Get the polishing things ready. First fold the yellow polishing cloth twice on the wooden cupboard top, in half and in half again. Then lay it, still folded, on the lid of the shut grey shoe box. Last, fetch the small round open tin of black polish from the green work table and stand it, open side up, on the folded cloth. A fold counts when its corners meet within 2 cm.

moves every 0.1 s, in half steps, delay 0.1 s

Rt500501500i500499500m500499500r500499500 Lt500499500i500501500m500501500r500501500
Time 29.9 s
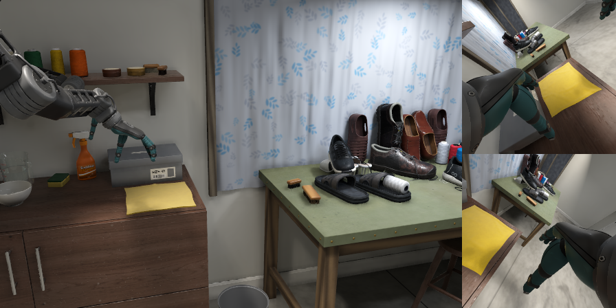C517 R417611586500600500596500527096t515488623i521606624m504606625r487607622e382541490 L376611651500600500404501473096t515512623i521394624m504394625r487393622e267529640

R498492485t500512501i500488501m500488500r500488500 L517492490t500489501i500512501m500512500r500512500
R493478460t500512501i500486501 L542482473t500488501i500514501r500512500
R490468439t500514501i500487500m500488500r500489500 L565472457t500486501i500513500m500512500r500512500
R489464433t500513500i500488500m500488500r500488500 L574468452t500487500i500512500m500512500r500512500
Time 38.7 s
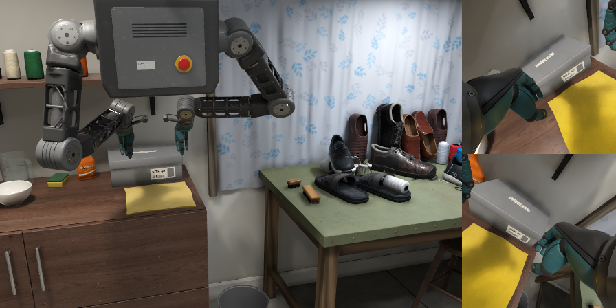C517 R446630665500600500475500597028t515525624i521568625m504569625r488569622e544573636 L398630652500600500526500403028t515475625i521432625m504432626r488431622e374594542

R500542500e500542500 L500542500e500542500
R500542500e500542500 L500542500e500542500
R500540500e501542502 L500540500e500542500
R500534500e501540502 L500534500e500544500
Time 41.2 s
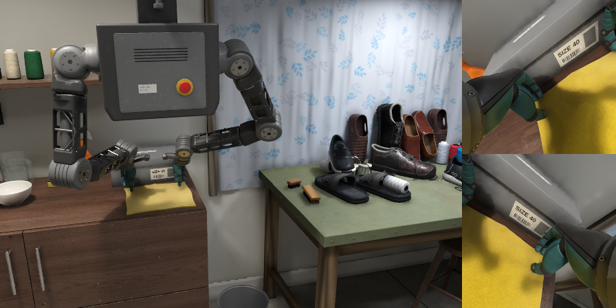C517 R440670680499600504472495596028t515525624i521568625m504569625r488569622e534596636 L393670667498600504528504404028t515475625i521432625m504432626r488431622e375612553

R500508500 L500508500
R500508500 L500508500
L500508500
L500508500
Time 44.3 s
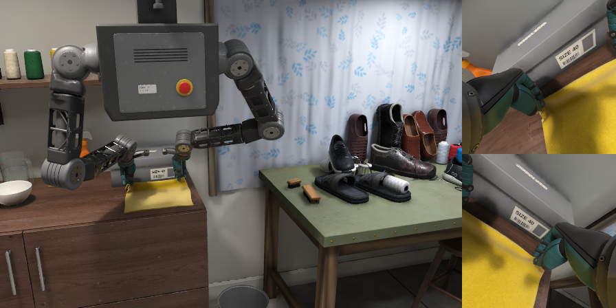C517 R441663676499600502472498596000t514539624i521552626m504551625r487547621e537594636 L394663663500600502528502404000t518455622i521441626m504449623r488449622e371612551

R520466426 L520466426t502471483e515486434
R520482423 L520480423m501508496e506478431
R524496421500500500500 L522496422
R523508420 L524508421
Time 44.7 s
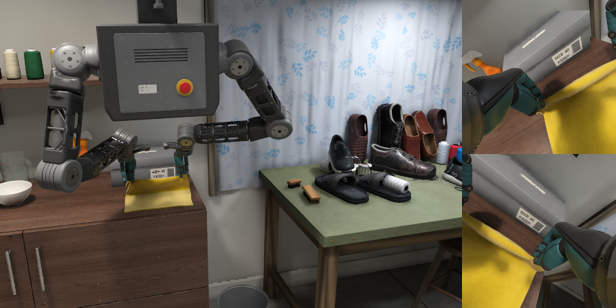C517 R445655662500600500472500596000t515539624i521552626m504551626r487547621e543593632 L398656648500600501528501404000t519456622i521442626m504449623r488450622e373609538

R522512430 L522512430
R511508459 L513508458
R502502487
R499500503
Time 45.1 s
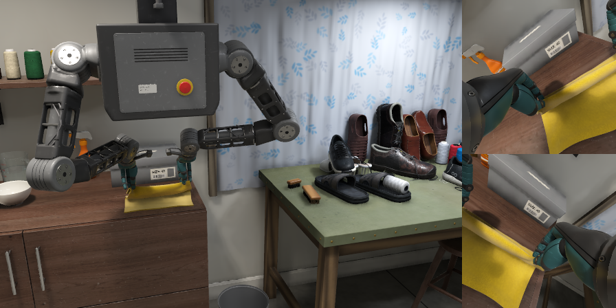C517 R449657648500600500472500596000t515539624i521552626m504551626r487547621e547593625 L402657634500600501528500404000t519456622i521442626m505449623r488450622e373603526

hold
hold
hold
R498512485500506500500 L495510496498506501500
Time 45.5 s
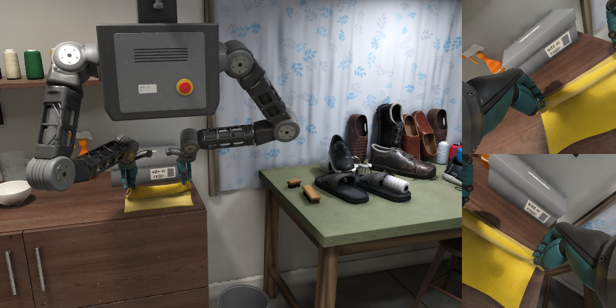C517 R449657648500600500472500596000t515539624i521552626m504551626r487547621e547593625 L402657634500600501528501404000t519456622i521442626m505449623r488450622e373603526

R496526470500512500500e485518486 L492522491498512501500
R495532459500512500500 L490530483498512501500
R497528463500510500500 L493528481500510500500
R503526466 L500524477500506500500
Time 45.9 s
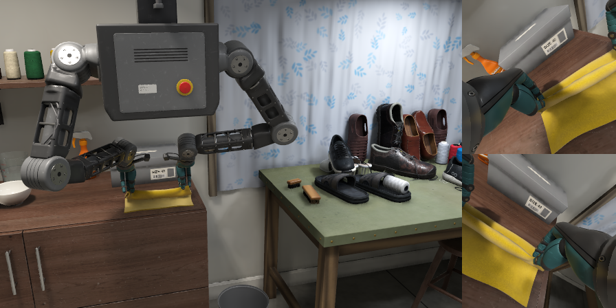C517 R448661643500600500478500598000t514539624i521552626m505551626r487547621e545596623 L401661633500600500522500402000t519456622i521442626m505449623r488450622e369602525

R505522469 L504522475
R505512481500502500500 L503514482
hold
hold
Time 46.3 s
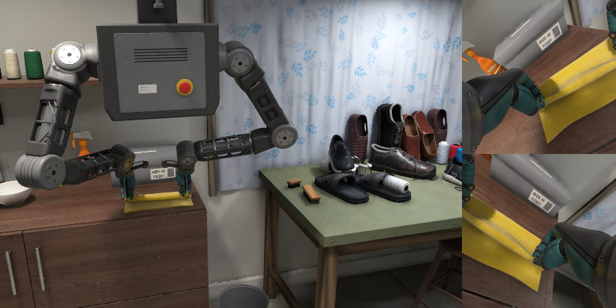C517 R449665637500600500481500598000t514539624i521552626m505551626r487547621e544598619 L401665628500600500519500402000t519456622i521442626m505449623r488450622e368600522

hold
hold
Rt506536481i497478489r500501501 Lt501471484m500507497
Rt503521490i499490495m500499497r499510502 Lt499485493i499513495m500497500r499491501
Rt501491500i500516501m499520501r498525503 Lt497514502i500490500m499479503r499478502
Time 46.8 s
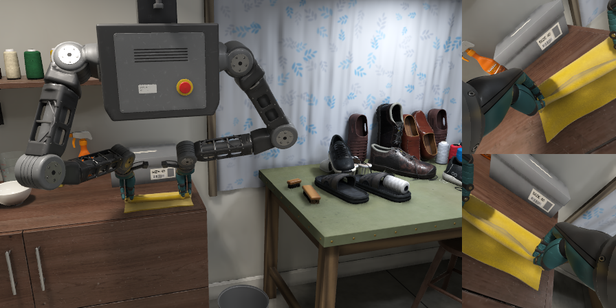C517 R449665637500600500481500598000t514539624i522552626m505551626r487547621e544598618 L401665628500600500519500402000t519455622i521442626m505449623r488450622e368600522

Rt500469501i500532500m499531500r499532501 Lt496535503i500476500m500467502r499469501
Rt501464501i499530499m500527500r500528499 Lt497540502i500476499m500470501r501478499
Rt500475500i499521498m500517499r502516498 Lt499527500i500481499
Rt500491499i499508499m500508499r502508498 Lt500509499r501492498
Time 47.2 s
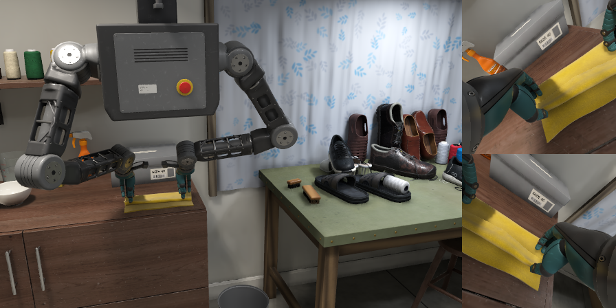C517 R449665637500600500481500598049t515515625i522579626m504579626r486579624e544598619 L401665628500600500519500402049t515484625i521421626m504419626r487421623e368600522

Rt500499500m500504500r501503499 Li500497500
hold
Lr500498500
R499502503
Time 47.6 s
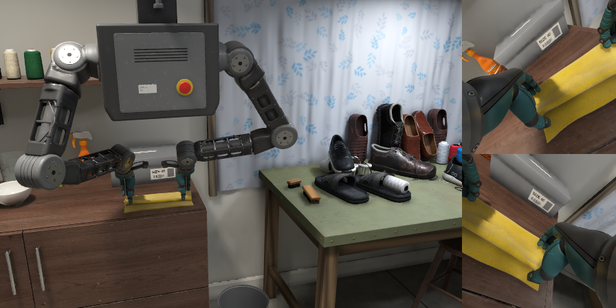C517 R449665637500600500481500598065t515507624i521587625m504587625r488587622e544598619 L401665628500600500519500402065t515493624i521413625m504413625r488413621e368600522

R496504509i500499500 L500504507
R494506517 L497506515
R496510516 L497512515
R498516508 L498516508
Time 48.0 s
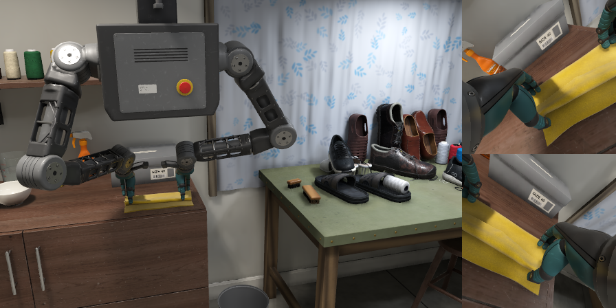C517 R448666639500600500481500598065t515507624i521586625m504587625r488587622e544599619 L401666630500600500519500402065t515493624i521413625m504413625r488413621e368601523

R503514494 L501514495
R505508481 L504506484
R506502471 L506502471e493486481
R508500465 L508500463
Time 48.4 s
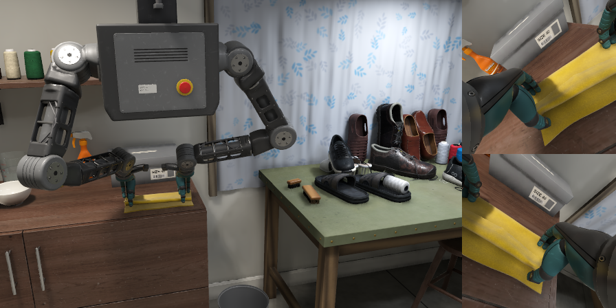C517 R449668637500600500481500598065t515507624i521586625m504587625r488587622e543599618 L401668628500600500519500402065t515493624i521413625m504413625r488413621e369601523

R508500463e507498492 L507500461
R509500460 L510500462
R508496463 L509498464
R507492464 L508492465
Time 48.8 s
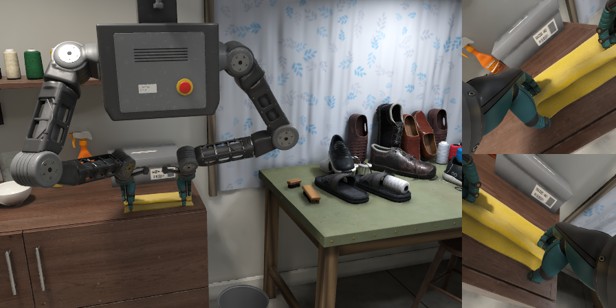C517 R451668629500600500481500598065t515507624i521586625m504587625r488587622e545599616 L403668620500600500519500402065t515493624i521413625m504413625r488413621e368597517

R506484474 L506482474
R504472484 L504472484
R501462495 L501464495
R501460502 L500462500
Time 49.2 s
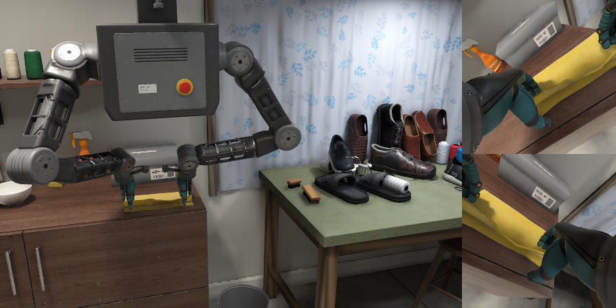C517 R452663624500600500481500598065t515507624i521586625m504587625r488587622e546599613 L404664615500600500519500402065t515493624i521413625m504413625r488413621e368593513

R499474503 L499474503
hold
L500498500
hold
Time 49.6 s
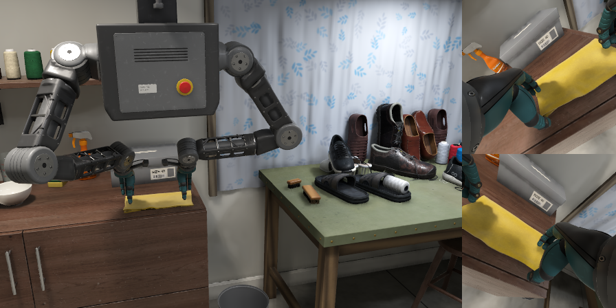C517 R452659625500600500481500598065t515507624i521586625m504587625r488587622e547598613 L404659616500600500519500402065t515493624i521413625m504413625r488413621e367592512

R501500502500496500500t500506500i500493500m500494500r500494500 L497500499500502500500t500496500i500504500m500504500r500504500
R501498509500474500500t500512500i500487500m500488500r500488500e517480529 L478496501500510500500t500490500i500505500m500503500
R498496517500450500500t500512500i500487500m500488500r500488500 L458490504500520500500t500497500i500503500m500503500
R497496523500438500500t500511500i500493500m500489500r500490500 L447486505500524500500t500488500i500506500m500503500
R498496520500436500500t500503500i500496500m500495500 L446486503500524500500t500503500i500499500m500501500
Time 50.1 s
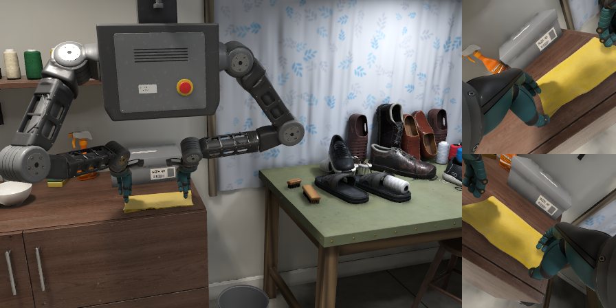C517 R452659627500600500464500593044t515517624i521575625m504576625r488576622e550594618 L400659616500600499512500401055t515487624i521418625m504416625r488416621e360591512

R499496519498436501500t500502500i500497500m500496500 L447488501500524500500e400460523
R498496520498438501500t500502500i500499500m500499500 L448486502502526499500i500497500
R499498522500438500500t501514497i500493499m500495499 L446486503502526499500
R498502520499438498500t500505499i500498500m500498500e511452554 L447488501499526498500
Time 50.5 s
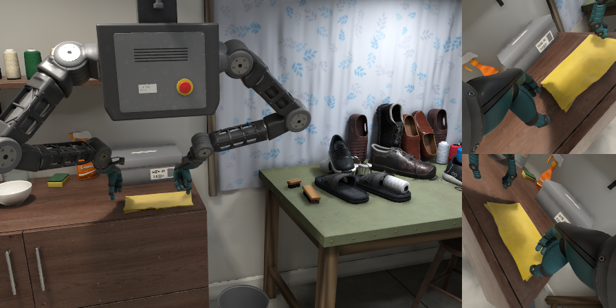C517 R451658631500600500426500568034t515522625i521570625m504570625r488571622e557584628 L388656616500600500494500400056t515489624i521417625m504417625r488417621e340583517

R498502520497436499500t499499500i500501500m500501500e500452560 L447488501499526498500
R497502523497436499500i500503501e492452562 L444486503500528500500
R499504522497436499500e483452566 L445488502500528500500
R498506520499438498500e469450574 L445488502500528500500
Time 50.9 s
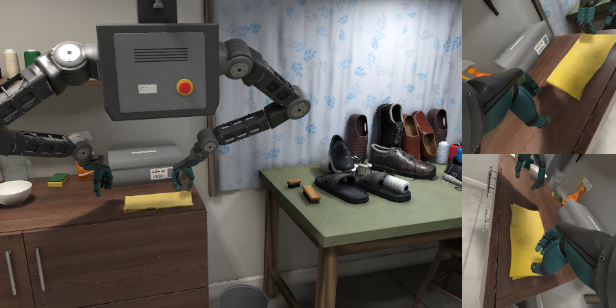C517 R451658635501600500404501527029t515525624i521569625m504570625r488571622e557574639 L377653616500600500475500403057t515489624i521417625m504417625r488417621e321568525

R496506521500438500500 L445488502500528500500
R498506520497442499500 L447488501500526500500
R500504516499462498500 L468492500500516500500
L489498502
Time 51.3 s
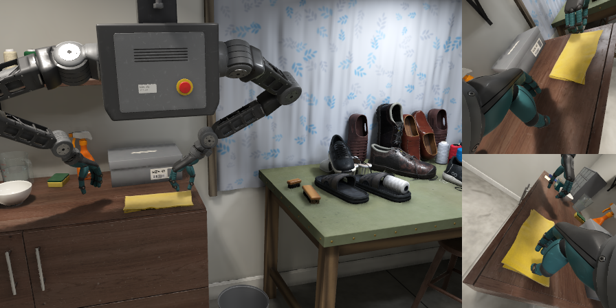C517 R450660639501600501401501484031t515524624i521570626m504570625r488571622e549563655 L365651617500600500457500410057t515490624i521417625m504417625r488417621e307549538

hold
hold
R498504501
R499518498
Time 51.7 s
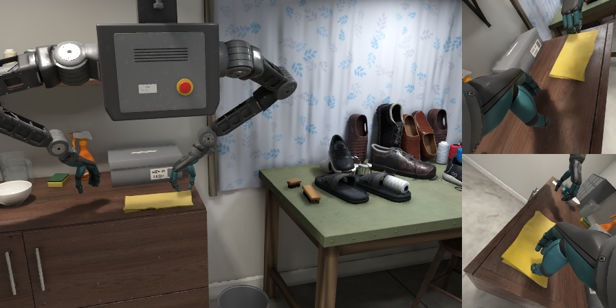C517 R451660640502600501403502477031t515524624i521570626m504570625r488571622e546560658 L364650617500600500454500411057t515490624i521417625m504417625r488417621e306547540

R500534496498500501500
R500540496
R500538496
R500526496
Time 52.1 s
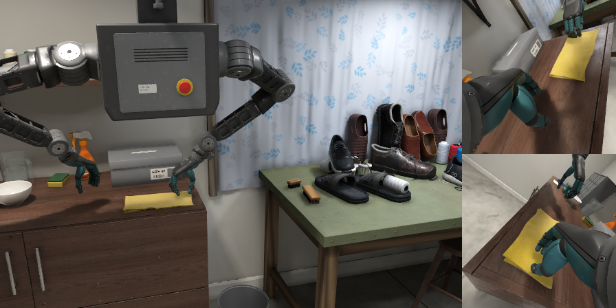C517 R451666639501600500403501477031t515524624i521570626m504570625r488571622e544563658 L364650617500600500454500411057t515490624i521417625m504417625r488417621e306547540

R499514498
R500506500 L500500500
R501506502499500498500
R500506500
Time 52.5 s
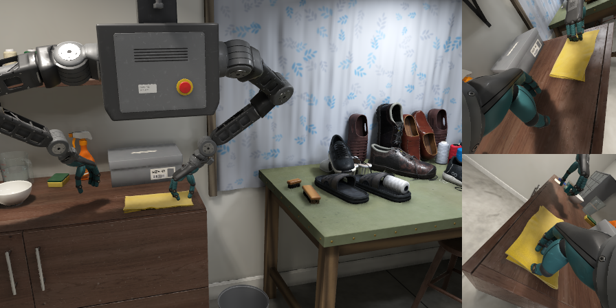C517 R450669639501600500403501477031t515524624i521570626m504570625r488571622e543566658 L364650617500600500454500411057t515490624i521417625m504417625r488417621e306547540

R500506500
Rt500499501
hold
Ri500501500
Rt501499500
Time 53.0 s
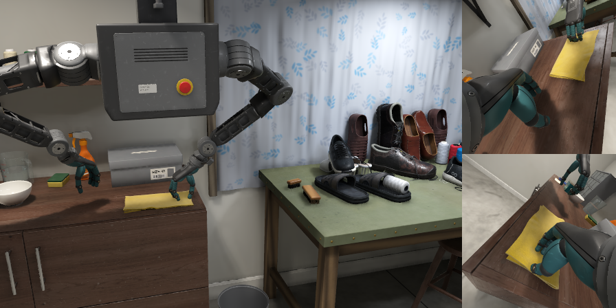C517 R450670639502600500403502477030t515524625i521569625m504570625r488571622e543566658 L364650617500600500454500411057t515490624i521417625m504417625r488417621e306547540

Rt500506500i500495500m500496501r500495500
hold
Rt500506500i500495500m500495500r500494500
Rt500506500i500494500m500494500r500494500
Rt500506500i500494500m500495500r500494500
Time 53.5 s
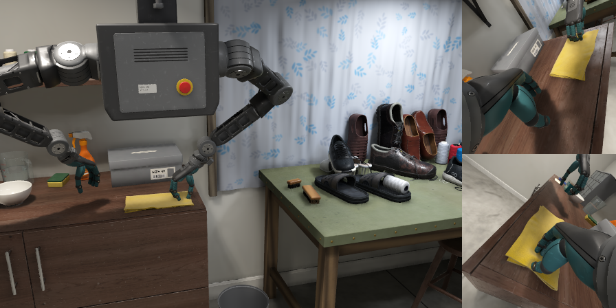C517 R450670639502600500403502477022t515529625i521565626m504566625r488566622e542566658 L363650617500600500454500411057t515490624i521417625m504417625r488417621e306547540

Rt500506500i500494500m500495500r500494500
Rt500507500i500494500m500495500r500494500
Rt500507499i500493499m500495500r500494500
Rt500508499i500493499m500495500r500494500
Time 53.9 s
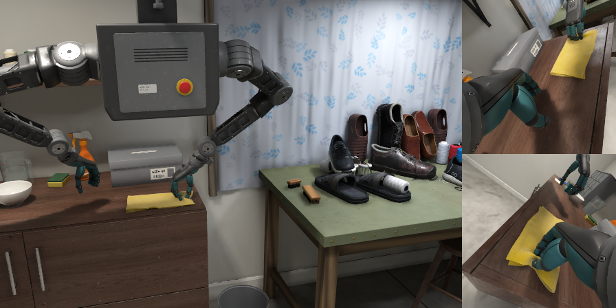C517 R450670639502600500403502477010t515534625i521559626m504560625r488558622e542566658 L364650617500600500454500411057t515490624i521417625m504417625r488417621e306547540

Ri500493499m500494500r500494499
Rt500503499i500493499m500494499r500494499
Ri500498499m500493499r500494500
Rt501514496i499493497m500496498r500497500
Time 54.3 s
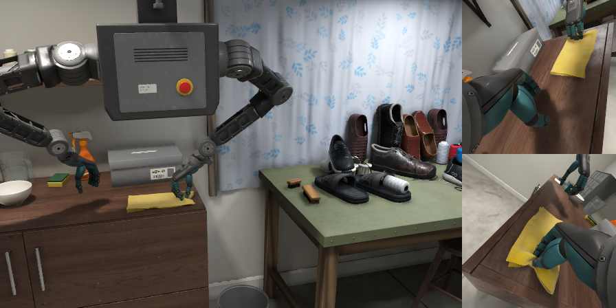C517 R450670639502600500403502477005t515535626i521555626m504556626r487551621e542566658 L364650617500600500454500411057t515490624i521417625m504417625r488417621e306547540

Rt503529489i499485494m501493496
Rt505541480i498478490m501489494
Rt506543477i498476488m501488493
R502502499500500500500t505541477
